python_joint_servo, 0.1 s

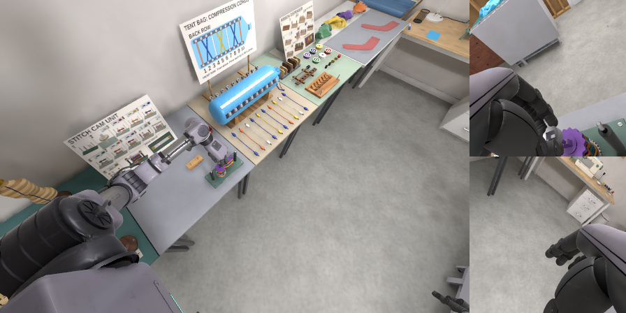R joints -8 58 125 41 -69 32, 455 -425 329, 0 0 -100, 100 0 0, 96, tips 15 -12 123, 26 105 124, 5 106 125, -16 106 122, -40 102 103. L joints 3 35 94 70 -86 -72, 415 369 145, 0 0 -100, -25 97 0, 15, tips 15 -32 125, 22 -63 125, 5 -62 126, -12 -43 56, -28 -40 51. Torso joints 802. Base. Head 45 62. Camera 205 45 916, 33 33 -88, 71 -71 0
right.servo_j([-0.135, 1.020, 2.181, 0.708, -1.199, 0.552])
right.gripper.move(0.096)
right.move_thumb(0.015, -0.012, 0.123)
right.move_index(0.026, 0.105, 0.124)
right.move_middle(0.005, 0.106, 0.125)
right.move_ring(-0.016, 0.106, 0.122)
right.move_little(-0.040, 0.102, 0.103)
left.servo_j([0.060, 0.604, 1.648, 1.219, -1.496, -1.254])
left.gripper.move(0.015)
left.move_thumb(0.015, -0.032, 0.125)
left.move_index(0.022, -0.063, 0.125)
left.move_middle(0.005, -0.062, 0.126)
left.move_ring(-0.012, -0.043, 0.056)
left.move_little(-0.028, -0.040, 0.051)
torso.move(0.802)
base.move(0.000, 0.000, 0.000)
head.move(0.786, 1.083)

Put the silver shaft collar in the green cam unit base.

left.servo_j([0.048, 0.609, 1.658, 1.222, -1.477, -1.254])
left.gripper.move(0.000)
left.move_thumb(0.015, -0.043, 0.122)
left.move_index(0.022, -0.059, 0.124)
left.move_middle(0.005, -0.055, 0.123)
left.move_little(-0.027, -0.040, 0.051)
head.move(0.788, 1.080)
